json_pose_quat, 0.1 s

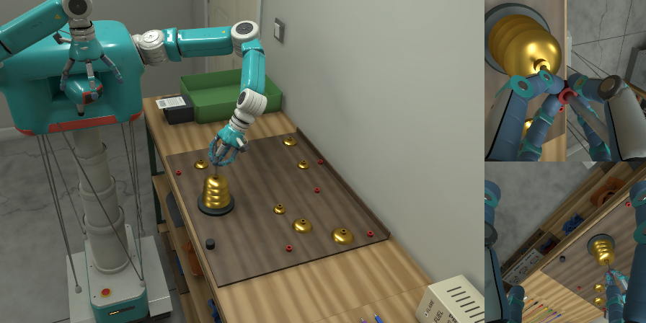R 351 51 454, 0 0 -100, 0 100 0, 126, tips 0 -73 123, 72 0 123, 0 72 123, -72 0 123. L 440 372 188, 1 -50 -87, 71 -61 36, 12, tips 0 12 124, 11 0 122, 0 -13 123, -15 0 124. Base. Camera 1483 41 998, -75 30 -60, 34 94 3
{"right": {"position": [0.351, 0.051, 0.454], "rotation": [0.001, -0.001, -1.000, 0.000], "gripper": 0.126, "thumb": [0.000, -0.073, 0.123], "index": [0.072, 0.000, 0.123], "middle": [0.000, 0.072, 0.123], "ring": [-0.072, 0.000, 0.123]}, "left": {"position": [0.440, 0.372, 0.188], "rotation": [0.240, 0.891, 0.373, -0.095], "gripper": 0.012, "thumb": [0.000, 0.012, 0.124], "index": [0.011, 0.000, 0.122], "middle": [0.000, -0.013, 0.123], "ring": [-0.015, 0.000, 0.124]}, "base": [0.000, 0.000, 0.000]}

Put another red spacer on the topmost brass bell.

{"right": {"position": [0.352, 0.051, 0.454]}, "left": {"position": [0.440, 0.371, 0.154], "rotation": [0.238, 0.892, 0.372, -0.097], "gripper": 0.000, "thumb": [0.000, 0.001, 0.118], "index": [0.002, 0.001, 0.118], "middle": [-0.002, 0.000, 0.117], "ring": [0.000, 0.001, 0.115]}}
